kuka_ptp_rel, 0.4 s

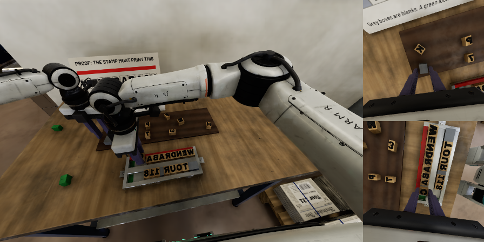R joints 96 -7 -97 83 -83 83 -5, 381 113 62, 0 0 -100, -100 -6 0, 29. L joints 98 48 -103 91 95 -83 38, 505 273 55, 0 0 -100, -7 -100 0, 37. Torso joints 356. Base. Camera 150 -10 466, 69 -9 -72, -12 -99 0

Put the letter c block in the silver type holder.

R: PTP_REL {A1 -1.77, A2 -0.95, A3 -1.69, A4 -1.42, A5 -0.80, A6 -0.77, A7 0.04}
R: GRIP(23.1)
L: PTP_REL {A1 -0.96, A2 -0.66, A3 -0.39, A4 -0.50, A5 -0.67, A6 0.47, A7 -0.24}
